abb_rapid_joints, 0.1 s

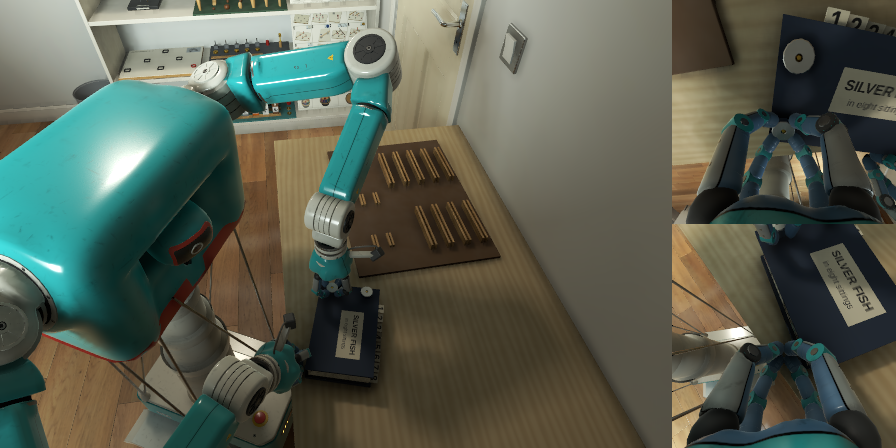R joints 42 49 -56 129 62 -59 132, 339 -64 797, 10 64 -76, 61 -64 -46, 5, tips 0 -9 124, 9 0 123, 0 9 123, -9 0 123. L joints 105 39 -105 118 92 -58 -108, 355 91 818, 1 -1 -100, 91 -41 1, 20, tips 0 17 123, 17 0 123, 0 -16 122, -16 0 122. Torso joints 365. Base. Camera 526 -369 1549, -22 64 -74, 94 33 0
T_ROB_R: MoveAbsJ [42.2,49.1,-55.7,129.3,62.2,-58.5,132.3], vmax, fine, tool0;
T_ROB_R: g_MoveTo 5.2;
T_ROB_R: Set_thumb [0.0,-9.2,123.7];
T_ROB_R: Set_index [9.1,0.0,123.2];
T_ROB_R: Set_middle [0.0,9.4,123.1];
T_ROB_R: Set_ring [-9.4,0.0,123.2];
T_ROB_L: MoveAbsJ [104.7,39.1,-104.9,118.2,92.3,-58.3,-108.1], vmax, fine, tool0;
T_ROB_L: g_MoveTo 19.7;
T_ROB_L: Set_thumb [0.0,16.7,122.9];
T_ROB_L: Set_index [17.5,0.0,122.9];
T_ROB_L: Set_middle [0.0,-16.3,122.3];
T_ROB_L: Set_ring [-15.6,0.0,122.2];
Set_torso [364.8];
Set_base [0.0,0.0,0.0];

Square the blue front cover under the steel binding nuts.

T_ROB_R: MoveAbsJ [42.4,49.1,-55.7,129.4,62.3,-58.6,132.3], vmax, fine, tool0;
T_ROB_R: g_MoveTo 4.3;
T_ROB_R: Set_thumb [0.0,-8.9,123.5];
T_ROB_R: Set_index [8.7,0.0,123.0];
T_ROB_R: Set_middle [0.0,9.5,123.5];
T_ROB_R: Set_ring [-9.4,0.0,123.4];
T_ROB_L: MoveAbsJ [105.4,39.1,-105.8,118.2,92.8,-57.5,-115.4], vmax, fine, tool0;
T_ROB_L: g_MoveTo 5.1;
T_ROB_L: Set_thumb [0.0,6.1,118.1];
T_ROB_L: Set_index [-0.5,0.0,114.1];
T_ROB_L: Set_middle [0.0,-1.0,114.8];
T_ROB_L: Set_ring [0.5,0.0,114.5];
Set_base [-0.1,0.1,0.0];
